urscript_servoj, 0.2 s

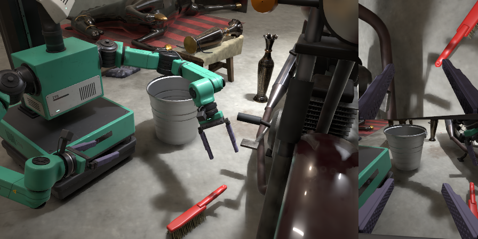R joints 48 65 -57 89 -35 78 -88, 411 -108 321, -17 93 -33, 99 15 -7, 80. L joints 74 46 -68 68 -110 63 -41, 640 213 234, 54 -9 -84, -76 -49 -43, 80. Torso joints 34. Camera 1084 -552 921, -54 65 -54, 76 64 0
servoj([0.8415, 1.1285, -1.0001, 1.5614, -0.6081, 1.3628, -1.5438]) # right
rq_move(0) # right
servoj([1.2969, 0.8008, -1.1930, 1.1935, -1.9211, 1.0909, -0.7180]) # left
rq_move(0) # left
set_torso([0.034])

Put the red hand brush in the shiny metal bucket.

servoj([1.2606, 0.7879, -1.2097, 1.1800, -1.9058, 1.0437, -0.8747]) # left
